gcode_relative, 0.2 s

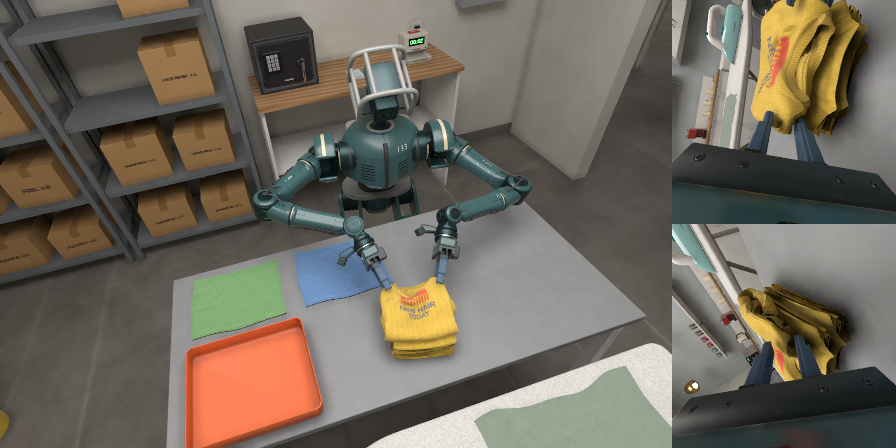R 580 -79 900, 82 34 -47, -50 0 -87, 30. L 579 78 898, 81 -34 -47, -50 1 -87, 30. Base. Camera 1281 -204 1818, -74 0 -68, 8 99 -9

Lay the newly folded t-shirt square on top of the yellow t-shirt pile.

T1 G91 G1 X-14.6 Y-2.9 Z0.9
T2 G91 G1 X-15.0 Y1.9 Z1.8 A0.1 B0.5 C0.5 S30.3
